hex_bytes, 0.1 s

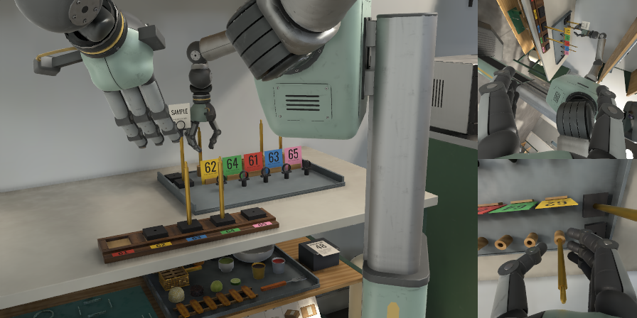R -132 403 1643, 0 100 0, -91 0 -41, 32, tips 0 -26 145, 23 24 147, 0 24 147, -23 24 147. L -119 77 663, 17 47 86, -9 -87 49, 126, tips 0 76 145, 23 -74 147, 0 -74 147, -23 -74 147. Base. Camera 527, -1 27 96, 100 3 0

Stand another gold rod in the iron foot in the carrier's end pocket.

7AB8077FF800800800C3B800800800800800800800800800800800800800800800800800800000800800800800800800800800800800800800800800800
